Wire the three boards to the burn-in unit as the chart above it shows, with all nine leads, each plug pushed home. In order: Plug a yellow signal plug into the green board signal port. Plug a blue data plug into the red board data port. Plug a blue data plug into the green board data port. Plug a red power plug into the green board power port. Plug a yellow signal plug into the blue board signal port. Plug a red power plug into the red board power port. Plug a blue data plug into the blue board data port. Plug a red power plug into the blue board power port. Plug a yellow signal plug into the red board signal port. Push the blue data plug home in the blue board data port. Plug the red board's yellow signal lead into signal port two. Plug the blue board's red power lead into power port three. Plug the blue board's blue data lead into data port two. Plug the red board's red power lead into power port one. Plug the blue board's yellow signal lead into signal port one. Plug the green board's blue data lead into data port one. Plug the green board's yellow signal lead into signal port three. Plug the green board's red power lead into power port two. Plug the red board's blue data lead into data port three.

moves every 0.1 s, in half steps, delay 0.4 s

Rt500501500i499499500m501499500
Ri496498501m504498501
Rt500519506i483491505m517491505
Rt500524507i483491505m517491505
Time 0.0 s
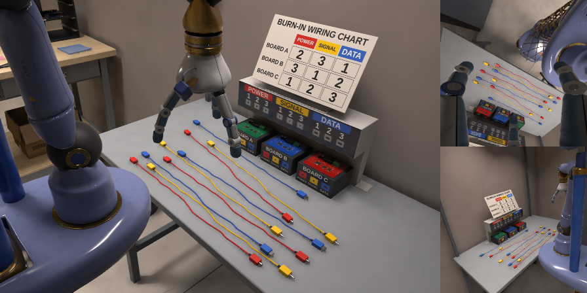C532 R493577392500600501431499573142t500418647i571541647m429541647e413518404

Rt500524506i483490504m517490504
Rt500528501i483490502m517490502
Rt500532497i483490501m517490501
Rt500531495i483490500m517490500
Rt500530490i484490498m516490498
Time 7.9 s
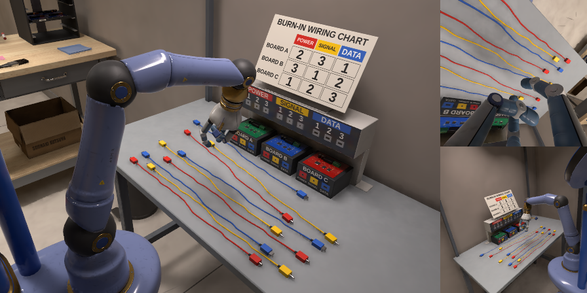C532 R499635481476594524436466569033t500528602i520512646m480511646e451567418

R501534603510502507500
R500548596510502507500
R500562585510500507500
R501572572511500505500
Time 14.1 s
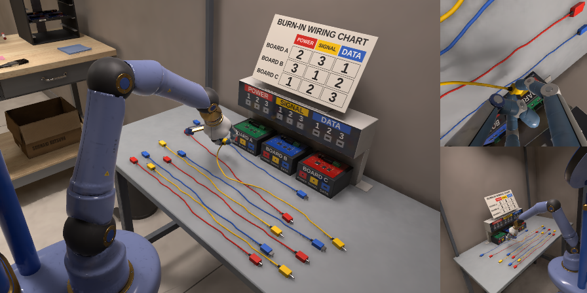C532 R505657515523584548536446576022t500528600i514504644m486504644e443568429

R510512513501520498500
R505508509501512498500
R504506506500508500500
R503502503
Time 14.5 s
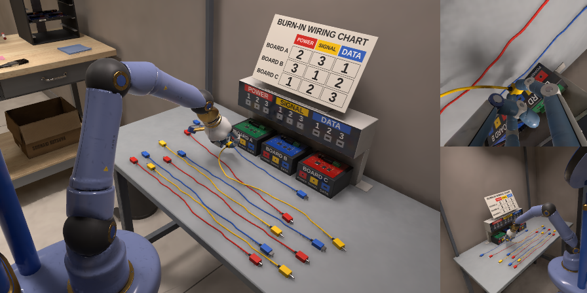C532 R509662518535584540555446564022t500528600i514504644m486504644e438573439

R501500503500502500500
R500500500
hold
hold
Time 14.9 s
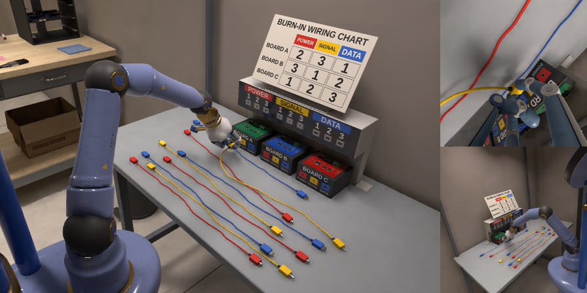C532 R511664520540584537561446558022t500528600i514504644m486504644e436576444

hold
R505502504
R511502509
R516504513502498501500
R516502513
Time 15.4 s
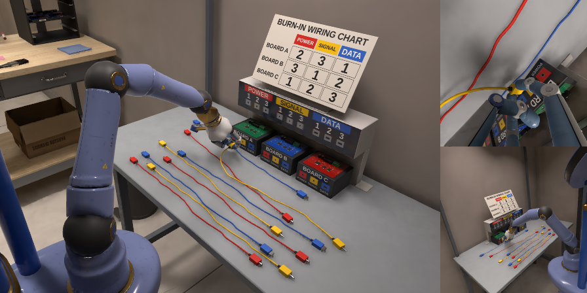C532 R511664521540584536561446557022t500528600i514504644m486504644e436576445

R515500511
R510500511
R510500511
R511500509
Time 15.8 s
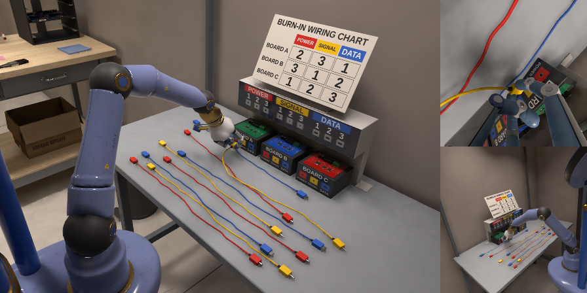C532 R514665523540584537561446557022t500528600i514504644m486504644e437577446

R510500507
R508500508
hold
hold
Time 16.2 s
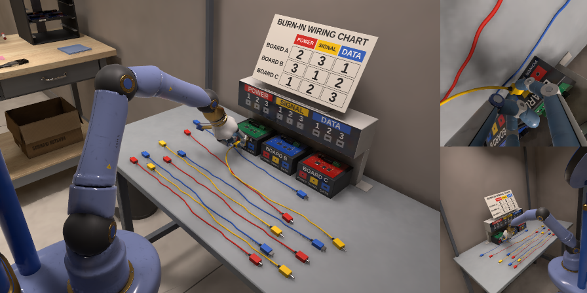C532 R516665525540584537561446557022t500528600i514504643m486503643e440579448

hold
R507500505
R511500509
R516500513
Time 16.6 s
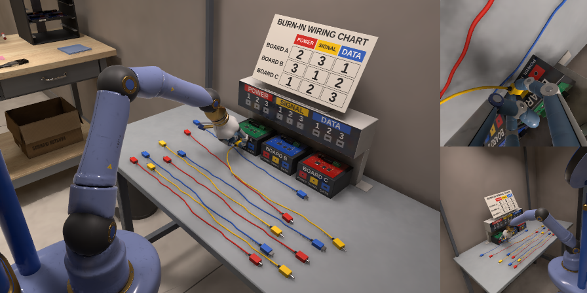C532 R517665526540584537561445557022t500528600i514503643m486503643e440580449

R519500517
R519502517
R515502515e505514513
R513502510e502512510
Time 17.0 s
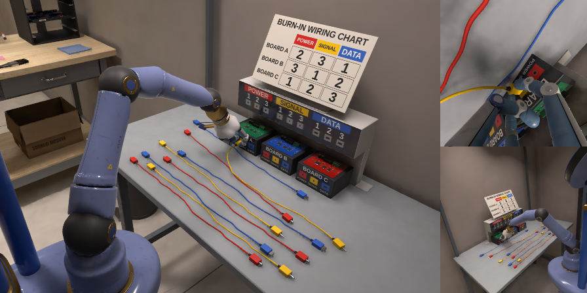C532 R518665527540584537561446557022t500528600i514501642m486501642e441580450

hold
hold
hold
R502502501
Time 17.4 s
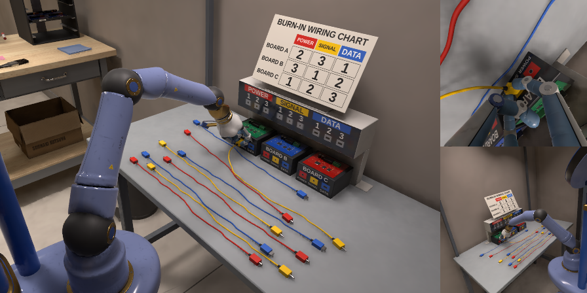C532 R520665529540584537561446558022t500528600i514497641m486497641e442582452

R496502494
R492502492
R492502492
R495500496
R497500497
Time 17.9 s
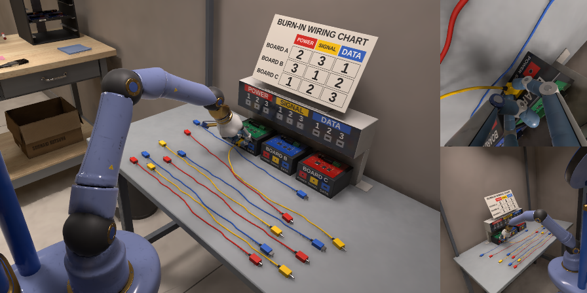C532 R520665528540584537561445557022t500528600i514499642m486499642e442582451

hold
hold
Rt500500502i503503499m497503499
Ri507504499m493504499
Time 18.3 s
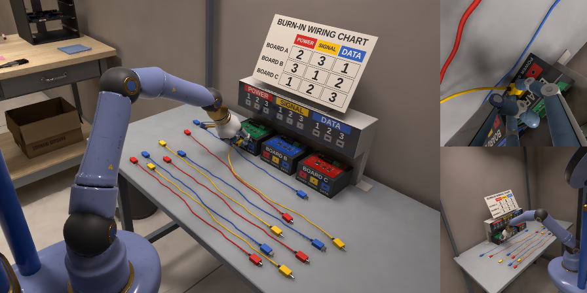C532 R519665527540584537561445557022t500528600i514504643m486504643e441581451

hold
Rt500500498i507503498m493503498
Ri504504502m496504502
Ri500503503m499503503
Ri497501503m503501503
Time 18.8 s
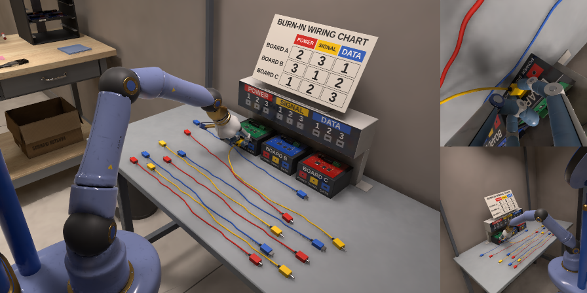C532 R519665527540584537561445557028t500528602i518507642m482507642e441581451

Ri497501502m503501502
Rt500500501i498500502m502501502
hold
Rt500500502
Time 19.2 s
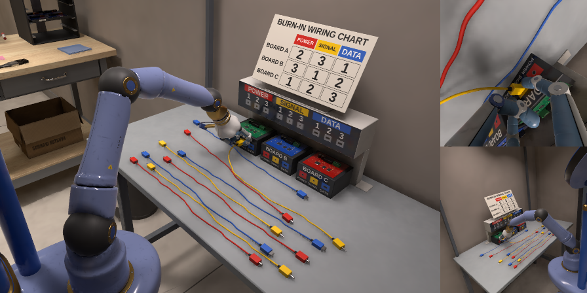C532 R518665527540584537561445557035t500528600i522511645m478511645e441581450

Rt500500502
R500498500
R497492497
R490482489
R475468476
R461452464498500499500
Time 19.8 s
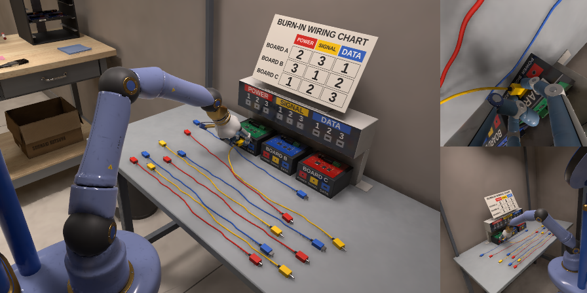C532 R519665527540584537561445557034t500528602i520511647m480512647e441581450

R456446444494500498500
R463448430493502495500
R502462420492502494500
R546476418492500494500
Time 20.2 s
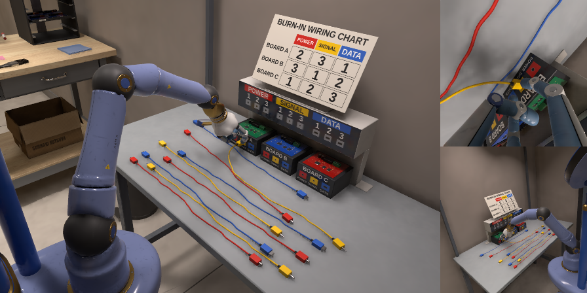C532 R515660524540584537561445557034t500528603i520511647m480512647e438578447

R572486418491500496500
R578488420491502496500
R580492421492502494500
R580492421493502495500
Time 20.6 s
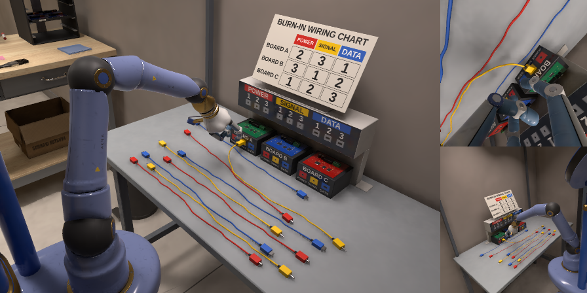C532 R514650506544584533559446560034t500528603i520511647m480512647e433569432

R580490421493500495500
R581492424493500495500e529502497
R582500426492500494500
R583510433492500494500
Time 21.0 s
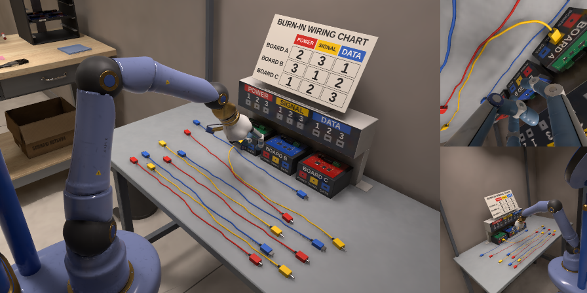C532 R528649491546584529557447562033t500528603i520511647m480512647e438568428

R582524442493502495500
R577532453496502494500
R560532467496500494500
R544524478497500497500
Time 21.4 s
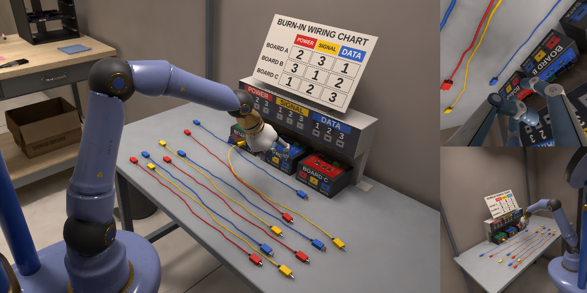C532 R548648474549584525555448566034t500528603i520511647m480512647e447569427

R527516488
R517510490499500497500
R509506495
hold
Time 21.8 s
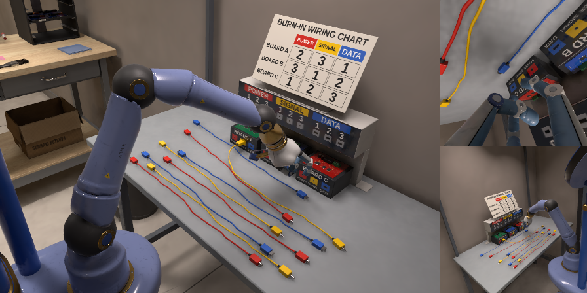C532 R561654466552583522554449567033t500528603i520511647m480512647e456572429

hold
hold
hold
R501510503
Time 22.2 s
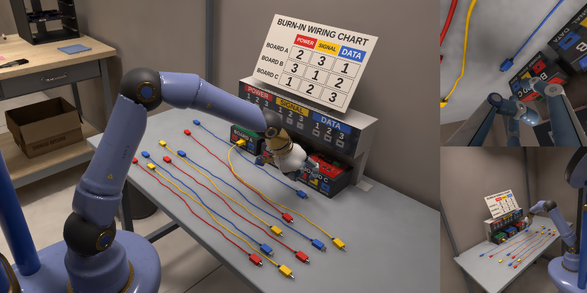C532 R564656464552582521554449567034t500528603i520511647m480512647e459574430

R501524507
R502540512
R501548513
R501546509
R500536504
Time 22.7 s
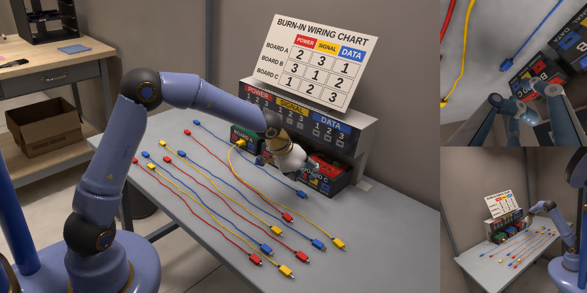C532 R564658465553582521553449567034t500528603i520511647m480512647e460574431

R498526499
R493520497
R486512487
R480504481
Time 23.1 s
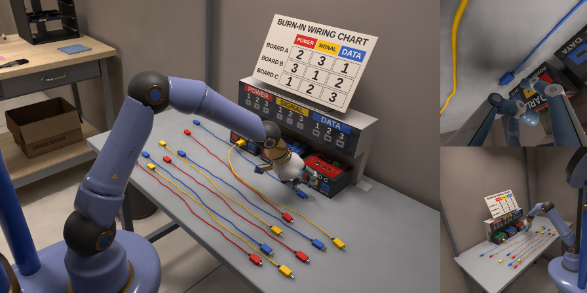C532 R565666467552582521554449567033t500528603i520511647m480512647e463577433

R482500481
R488500488
R494502493
hold
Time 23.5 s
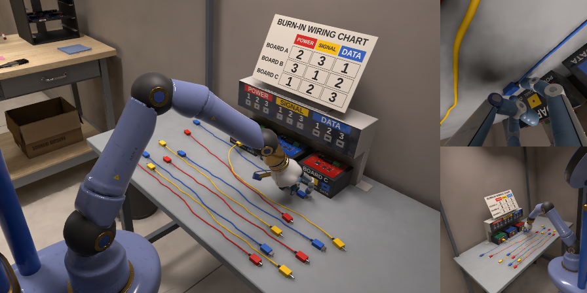C532 R563671466553582521553448567034t500528603i519511647m480512647e464577432

Rm501499500
R500500500i501499500
R500498500i502498500
R500488500m502498499
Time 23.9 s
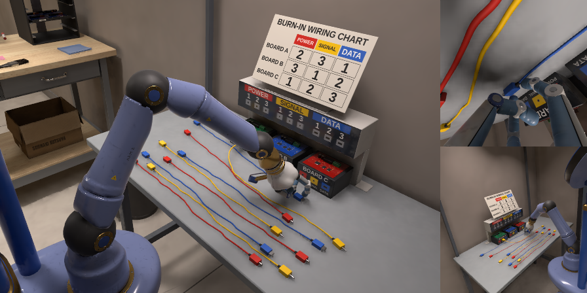C532 R560671463553582521553448567034t500528603i519512647m480512647e462575430

R500478500500502500500i501499500
R497472501502512501500m500500499
R497474503504524500500i499501500m499501500
R496480505506534501500
R497488503506536501500
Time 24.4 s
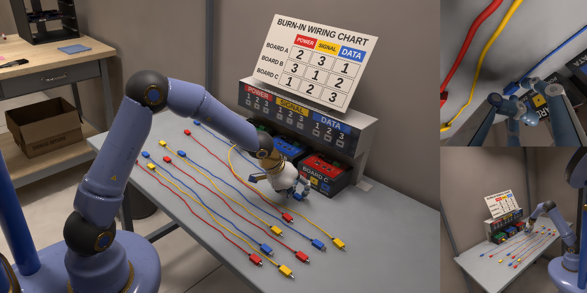C532 R560669463553582521554449567033t500528603i521510647m481511646e461574430

R498490504506536501500
R498492506506538501500
R498494506504538500500e469532561
R498494506505538498500
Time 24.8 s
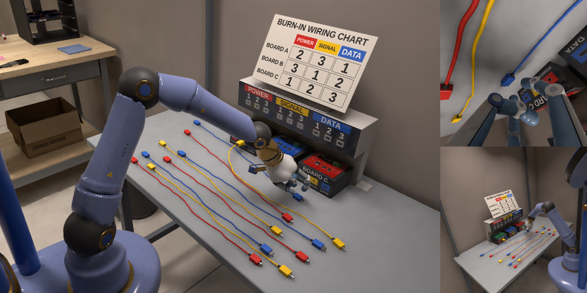C532 R560665463555582514565447554033t500528603i520511647m481511646e455576437

R498494504507536499500
R498494504507536499500
R498494504506538501500
R498494506506538501500
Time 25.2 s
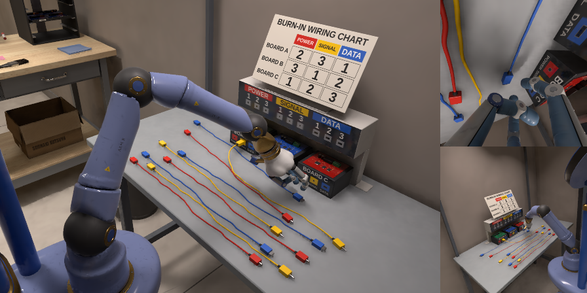C532 R559663464557582504576445535033t500528603i520511647m481511646e451580445

R498496504506536501500
R501496503506536501500
R501496503506536501500
R501498503504536500500
